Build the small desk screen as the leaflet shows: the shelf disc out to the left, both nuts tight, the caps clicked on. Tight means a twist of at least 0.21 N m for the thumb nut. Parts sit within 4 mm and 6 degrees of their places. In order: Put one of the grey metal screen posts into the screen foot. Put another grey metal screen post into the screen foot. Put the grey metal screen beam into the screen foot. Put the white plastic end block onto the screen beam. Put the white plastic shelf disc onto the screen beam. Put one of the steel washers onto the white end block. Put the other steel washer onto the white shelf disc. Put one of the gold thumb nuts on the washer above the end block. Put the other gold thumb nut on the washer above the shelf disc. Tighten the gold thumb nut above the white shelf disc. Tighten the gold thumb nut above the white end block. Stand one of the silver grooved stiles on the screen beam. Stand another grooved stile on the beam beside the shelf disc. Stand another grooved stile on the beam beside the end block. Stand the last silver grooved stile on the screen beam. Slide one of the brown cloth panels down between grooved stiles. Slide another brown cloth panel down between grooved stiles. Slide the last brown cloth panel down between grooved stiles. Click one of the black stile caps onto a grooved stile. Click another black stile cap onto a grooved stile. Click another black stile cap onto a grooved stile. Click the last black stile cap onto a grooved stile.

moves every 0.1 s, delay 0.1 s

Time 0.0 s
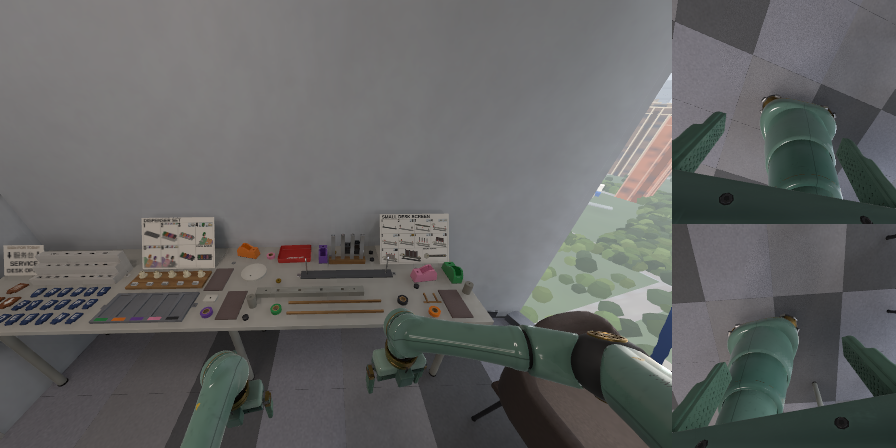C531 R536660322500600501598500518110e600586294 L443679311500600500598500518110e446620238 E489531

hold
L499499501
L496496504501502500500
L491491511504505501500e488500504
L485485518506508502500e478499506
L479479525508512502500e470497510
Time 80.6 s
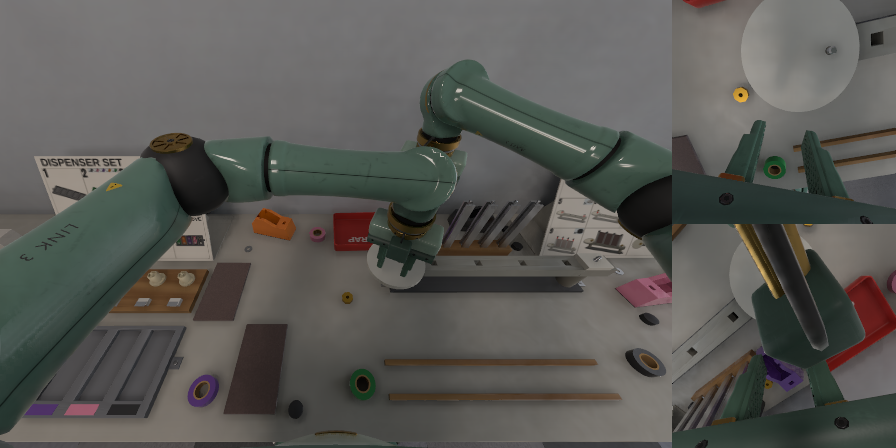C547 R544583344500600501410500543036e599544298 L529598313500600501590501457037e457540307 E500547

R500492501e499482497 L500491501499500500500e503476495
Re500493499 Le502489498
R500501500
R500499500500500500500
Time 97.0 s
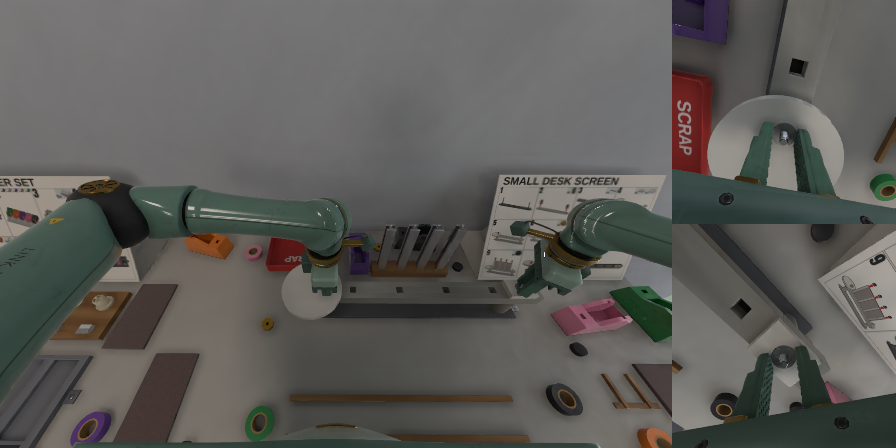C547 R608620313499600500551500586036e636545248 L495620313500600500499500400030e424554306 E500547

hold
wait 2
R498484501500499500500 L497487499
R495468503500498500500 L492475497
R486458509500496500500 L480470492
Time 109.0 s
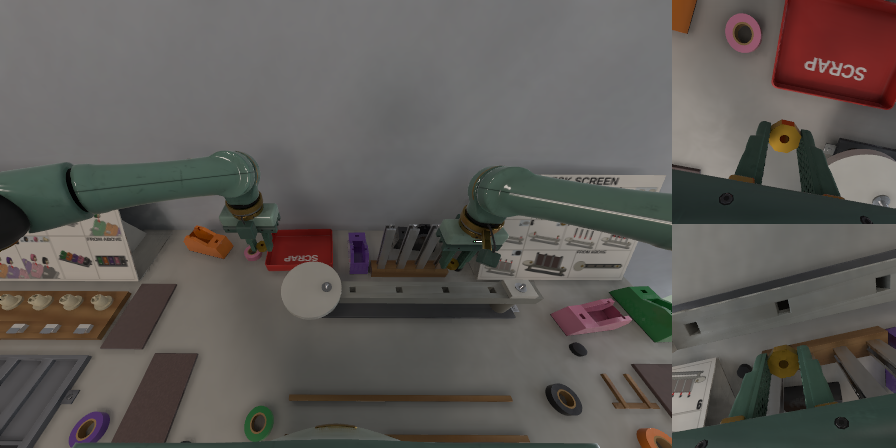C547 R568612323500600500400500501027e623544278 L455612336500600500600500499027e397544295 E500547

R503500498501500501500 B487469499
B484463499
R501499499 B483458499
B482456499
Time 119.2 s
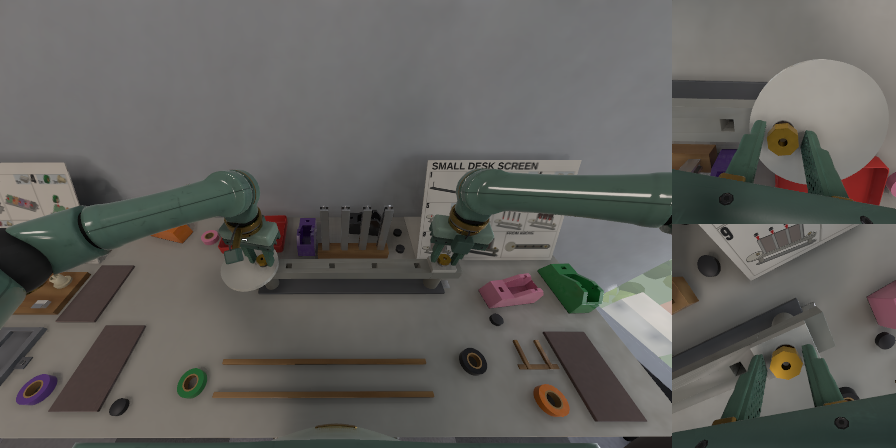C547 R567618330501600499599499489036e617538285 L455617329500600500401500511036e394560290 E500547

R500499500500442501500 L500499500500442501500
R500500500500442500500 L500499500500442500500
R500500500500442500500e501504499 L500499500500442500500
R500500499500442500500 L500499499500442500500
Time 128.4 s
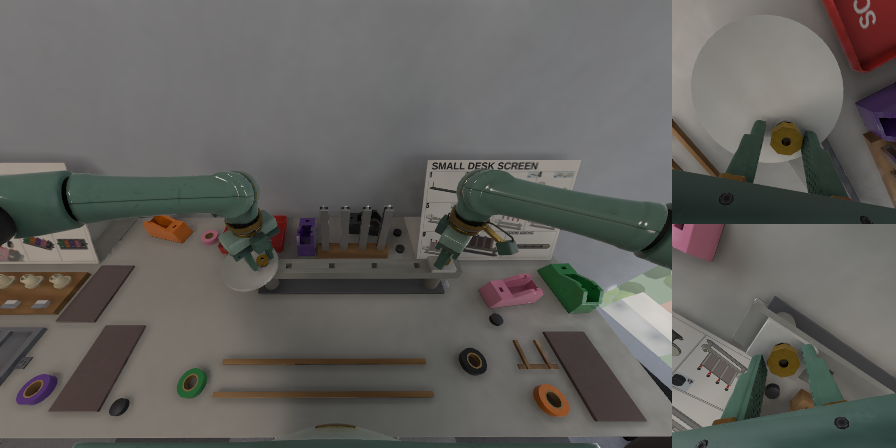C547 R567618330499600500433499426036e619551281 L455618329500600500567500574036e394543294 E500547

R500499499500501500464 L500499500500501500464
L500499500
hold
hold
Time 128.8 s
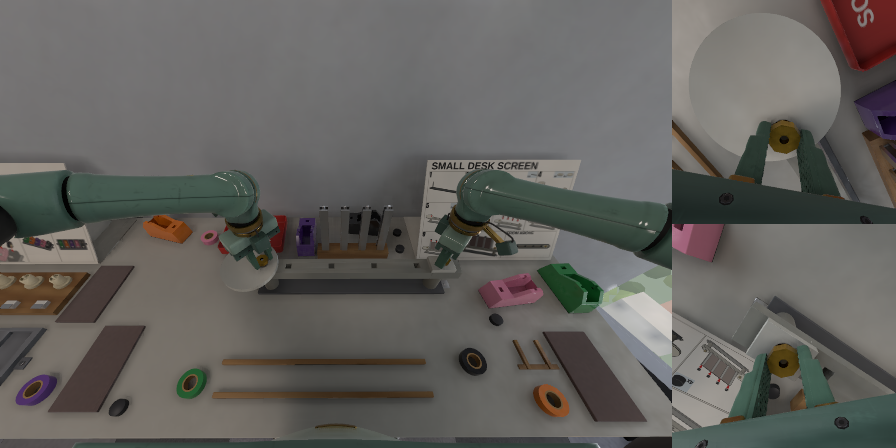C547 R567618330499600500432499427027e619551281 L455617329500600500568500573027e394543294 E500547

R500500500500504500500 L498500498500504501500
R500500500500523500500 L498500498500523500500
R500500500500544500500 L498500499499544500500
R500500500500556499500 L498500499500556500500
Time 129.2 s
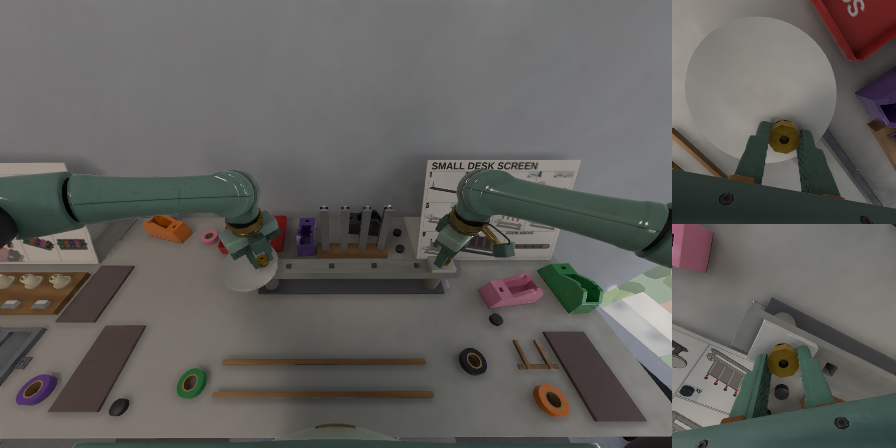C547 R567618330499600500418499443027e619551281 L455617330500600500582500558027e394544294 E500547

R500500499500558499500 L498500499500559500500
R499500499500558499500 L499500499500559500500
R499500499500558499500e500492502 L499500499500559500500
R499500499500558499500 L499500499500559500500
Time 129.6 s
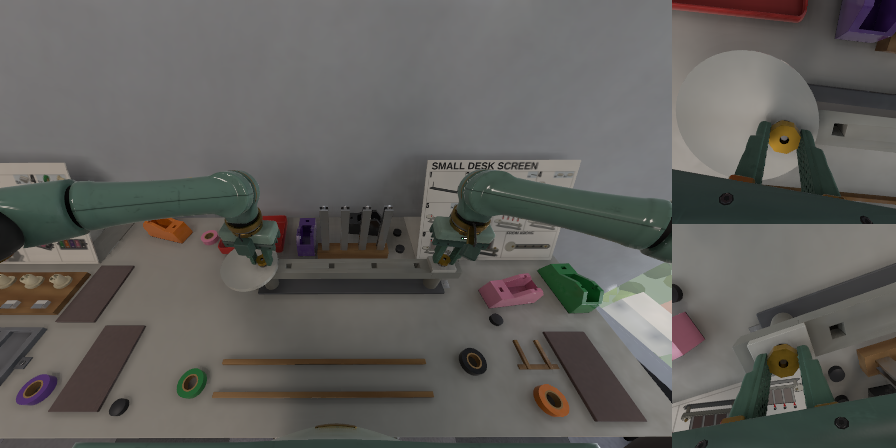C547 R567618330499600500402499522027e619549281 L455617330500600500598500479027e394547293 E500547

R499500499500558499500 L499500499500558500500
R498500499500558499500 L500500499500558500500
R498500499500558499500 L500500499500558500500
R498500499500558499500 L500500499500558500500
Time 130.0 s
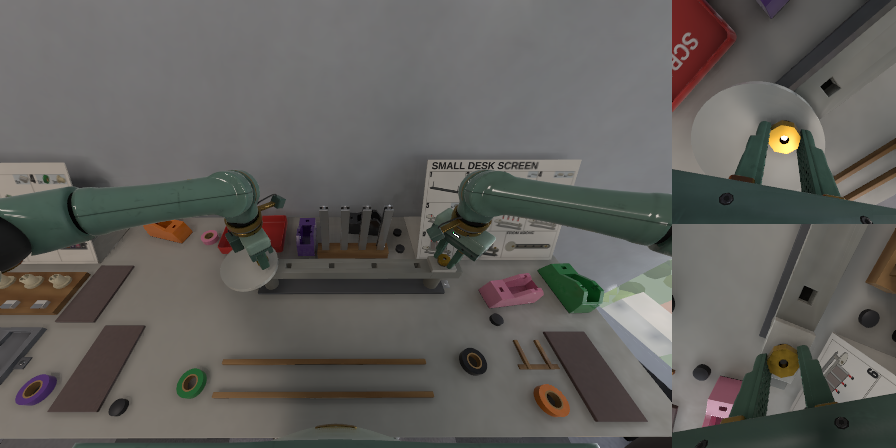C547 R568618330500600501451499587027e619546281 L455617330500600500550500413027e393551293 E500547

R498500499500558500500e497491504 L500500499500559500500
R498500500500559500500 L500500499500559500500
R498500500500559500500 L500500499500558500500
R498500500500558500500 L501500499500558500500
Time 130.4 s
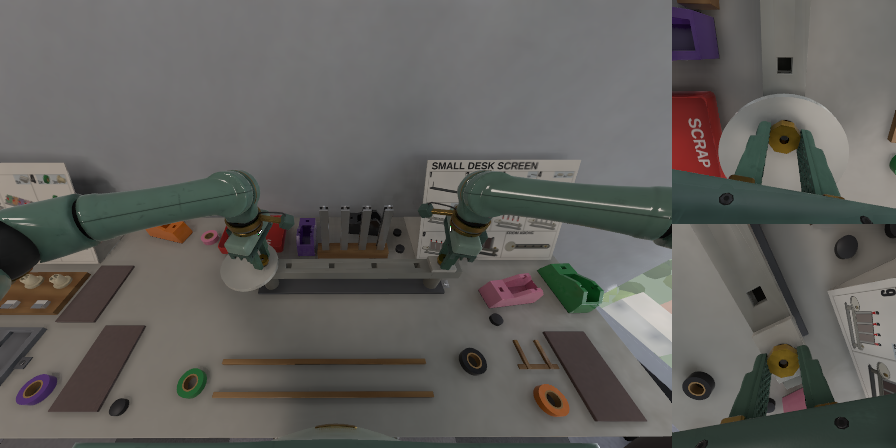C547 R568618330501600500532499595027e619543282 L455617330500600500469500405027e393554292 E500547

R498500501500558500500 L501500499500558500500
R499500501500558499500 L500500499499559500500
R499500501500558499500 L500500499499559500500
R499500501500558499500 L500500499500558500500
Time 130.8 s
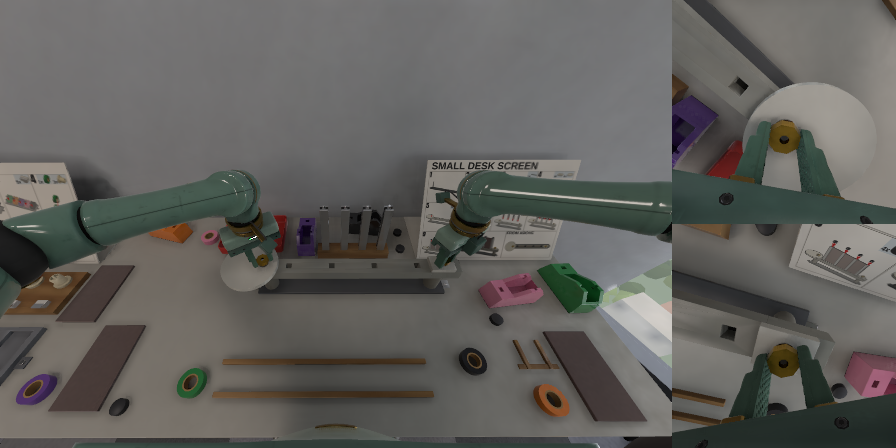C547 R568618329501600499592500540027e618541283 L455618330500600500408500460027e394558291 E500547

R500500501501558499500e497490503 L500500499500558500500
R500500501501558499500 L500500499499558500500
R501500501500559499500 L500500499499558500500
R501500501500559499500 L499500499500558500500
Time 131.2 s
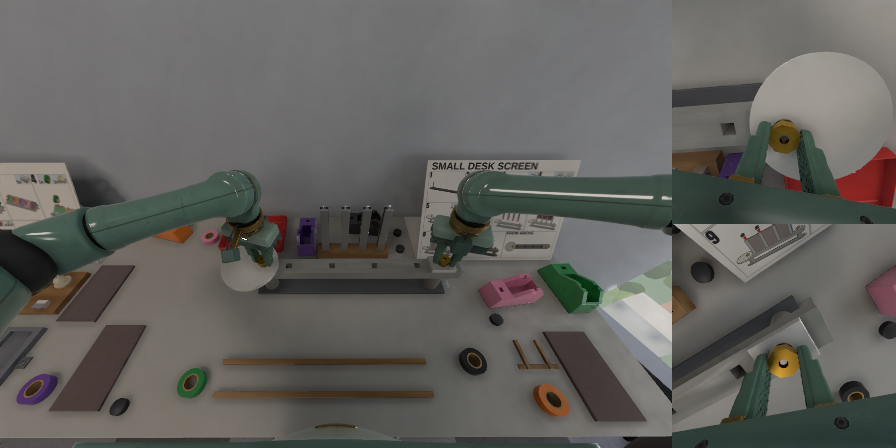C547 R567618329500600499591500459027e617537284 L455618330500600500409500541027e394561291 E500547

R501500501500558499500 L499500499500559500500
R502500500500558498500 L499500499500559500500
R502500500500554498500 L499500500500554500500
R502500500499535499500 L499500500500535500500
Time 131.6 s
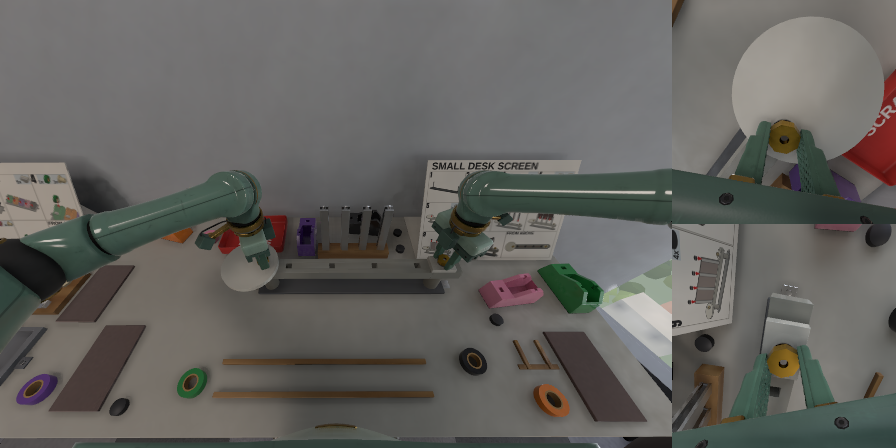C547 R567618330499600500540500408027e617535285 L455618330500600500460500592027e395565289 E500547

R502500499499514499500
hold
hold
R500500500500500500500 L500500500500500500500
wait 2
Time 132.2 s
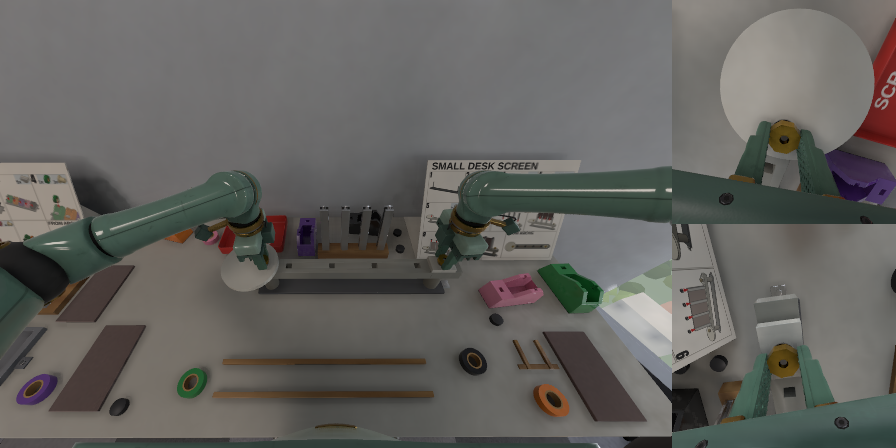C547 R567618330499600500509500400027e616534285 L455618330500600500490500600027e395566289 E500547

hold
R500500500500500500500 L500500500500500500500
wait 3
R500500500500500500514 L500500500500500500514
R501500500500500500509 L500500500500500500509
R502500499500499499500 L499500500
R502499498499499499500 L499499500500499500500
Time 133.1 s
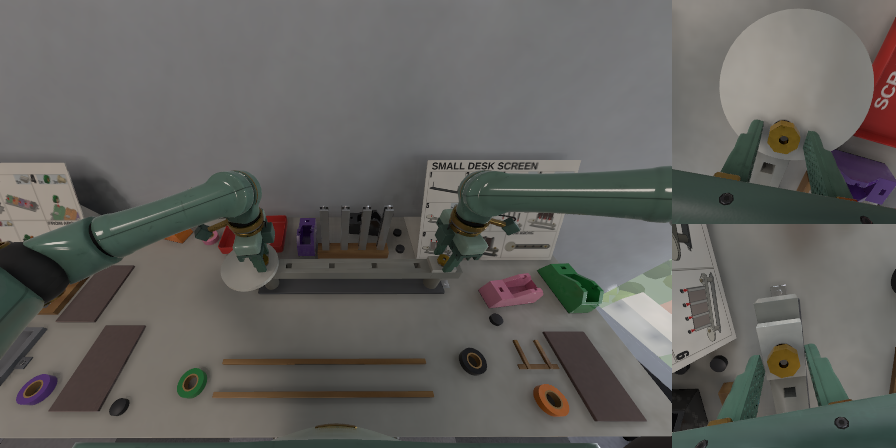C547 R567618330499600500509500400039e616534285 L455618330500600500490500600036e395566289 E500547

hold
R500499500500486500500 L500499499500485500500
R500500500500463500500 L500500499500463500500
R500500500500447500500 L500500499500448500500
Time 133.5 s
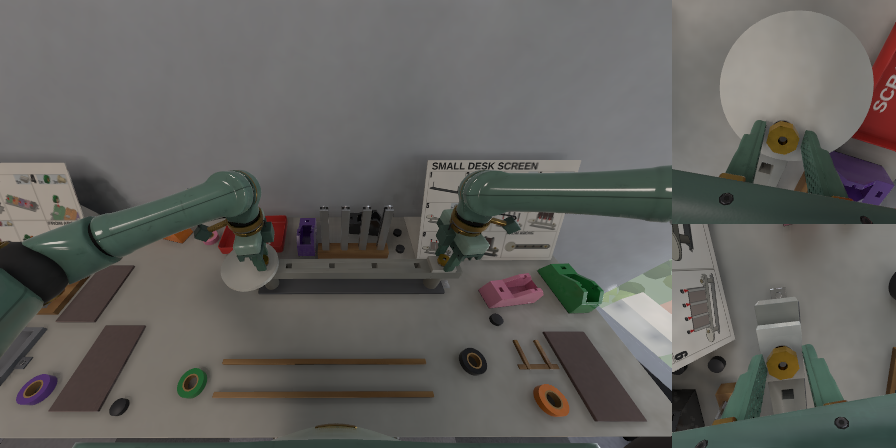C547 R567618330500600499517499401036e616534285 L455618330500600500482500598036e395566289 E500547

R500499500500442500500 L500500499500443500500
R500500500500442501500 L500499499500442500500
R500500499500442501500 L500499500500441500500
R500500500500442500500 L500499500500441500500
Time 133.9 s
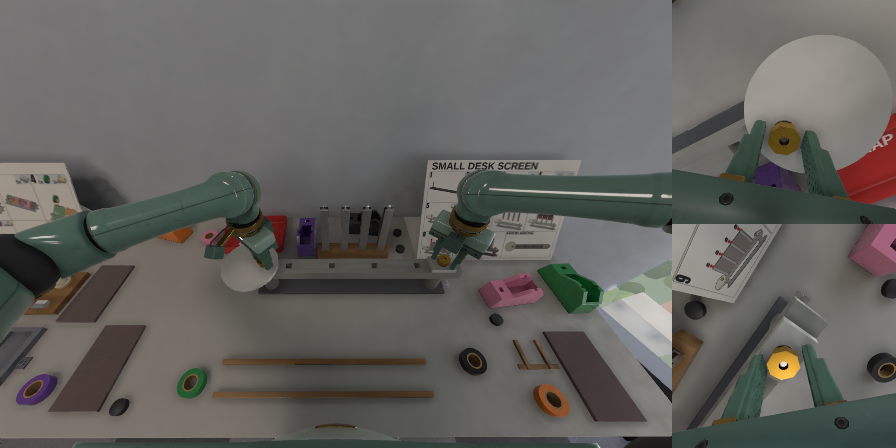C547 R568618330501600499576499434036e617537284 L455618330500600500425500566036e394562290 E500547

R499500500500442500500 L499500499500442500500
R500499500500442500500e501504499 L499500499500442500500
R500499500500442501500 L500499499500442501500
R500499500500442501500 L501499499500442501500
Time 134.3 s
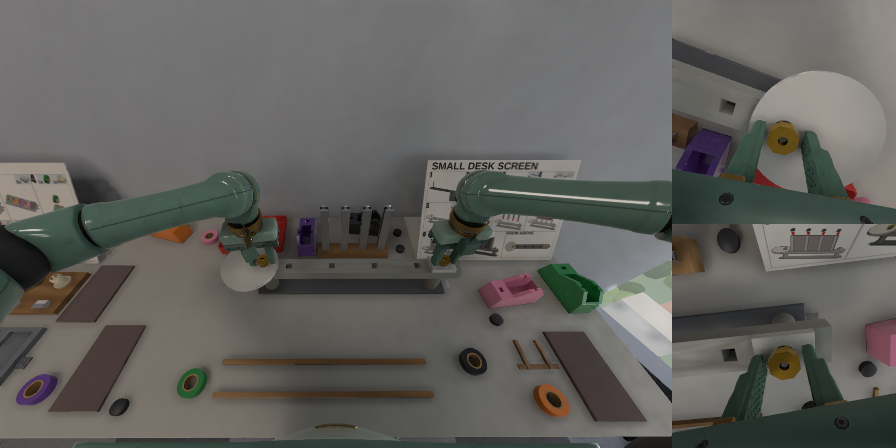C547 R567618330501600500598499522036e618540284 L455618330500600500403500477036e394559291 E500547

R500500500500442500500 L500499499500442500500
R500500500500442500500 L500500499500442500500
R499500499500442500500 L499499500500442500500
R499500500500442500500 L500500500500442500500
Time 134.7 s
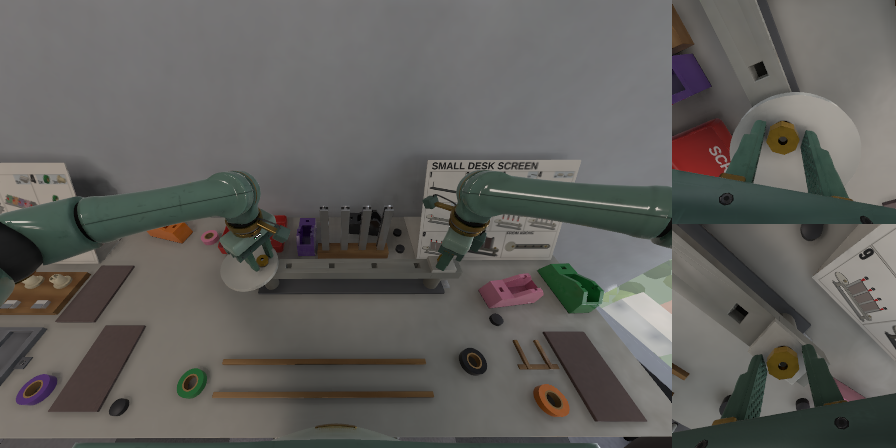C547 R567618330501600500549499587036e618543283 L455618330500600500452500412036e394555292 E500547

R500500500500441500500e501505498 L500499500500442500500
R500499500500442501500 L500500499500442500500
R500499500500442501500 L500499499500442500500
R500500499500442500500 L500500499500442500500
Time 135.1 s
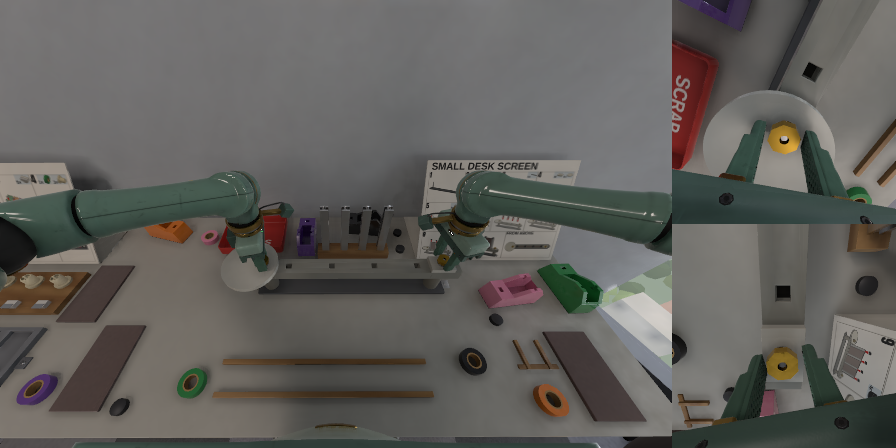C547 R567619330500600500478500597036e619546282 L455618330500600500522500403036e394552293 E500547

R500500500500442500500 L500499499500442500500
R500500500500442501500e501503499 L499500499500442500500
R499499500500442501500 L500499499500442500500
R499499499501442501500 L500499499500442500500
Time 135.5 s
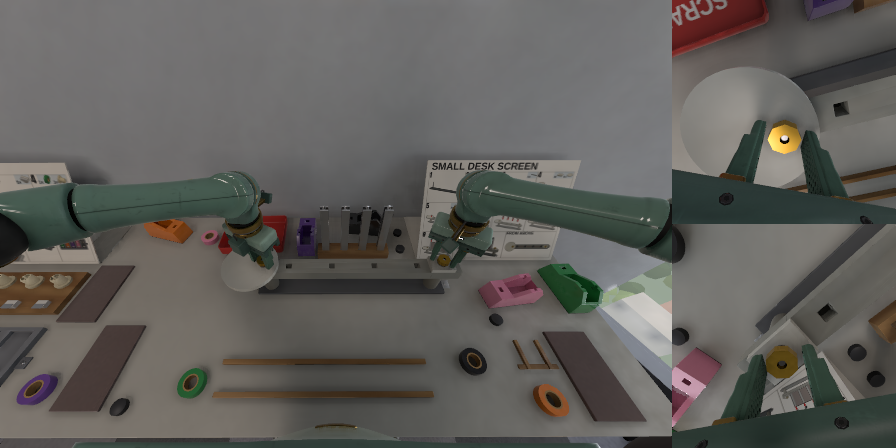C547 R567618330500600500408500540036e619548281 L455618330500600500592500461036e394548293 E500547

R499499499500442501500 L500499499500442500500
R500500499500442500500 L500499499500442500500
R500500500500442500500 L500499500500442500500
R500500500500456500500 L500500500500456500500
